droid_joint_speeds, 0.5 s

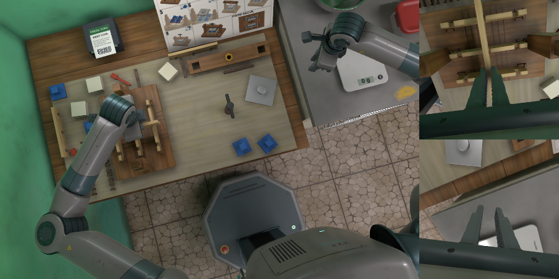R joints 62 47 -65 103 -108 98 -7, 594 -291 165, 0 -1 -100, 84 -54 0, 24. L joints 55 51 -60 105 70 -97 134, 572 330 145, 0 0 -100, 100 -6 0, 9. Torso joints 876. Base. Camera 358 155 1199, 9 -3 -100, -30 -95 0

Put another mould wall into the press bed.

[0.00, 0.00, 0.00, 0.00, 0.00, 0.00, 0.00, 0.81, -0.01, 0.00, 0.01, 0.00, 0.00, 0.02, 0.00, 1.00, 0.000, 0.000, 0.000, 0.000]
